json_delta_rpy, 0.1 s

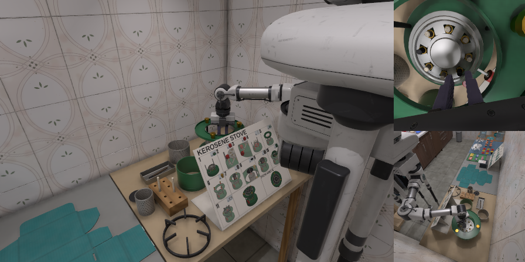R 729 -184 148, 0 0 -100, -70 -71 0, 21. Base. Camera 21 462 671, 73 -51 -45, -59 -80 -5

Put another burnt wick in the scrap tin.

{"arm": {"position": {"x": -0.2, "y": -0.1, "z": -0.3}}}
